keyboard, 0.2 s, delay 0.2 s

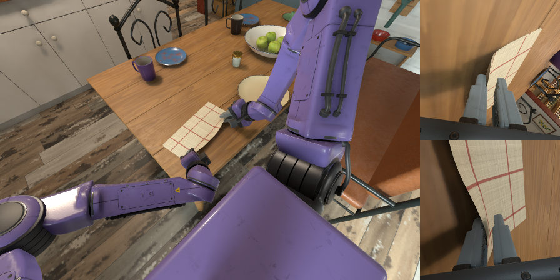R 63 548 471, -57 71 42, -57 -71 42, 14. L -62 544 292, -20 62 76, -57 -70 42, 14. Camera 1334, 0 84 54, 100 0 0

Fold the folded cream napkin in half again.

R> d7 r8 s6 k2 e5 l1 L> d6 r9 s7 k2 l1
